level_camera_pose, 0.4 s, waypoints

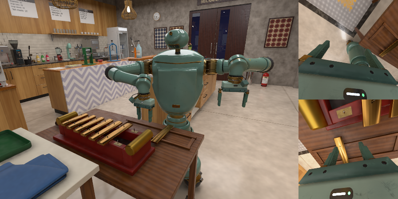R -37 400 849, -1 100 0, -85 0 52, 63. L 427 313 817, 0 100 1, -98 -1 20, 110. Base. Camera 555, -1 32 95, 100 3 0
R491600462499600500415500552063 L607578454500600501402499520110 B500500500

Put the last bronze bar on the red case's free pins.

R517622479499600500415499552063
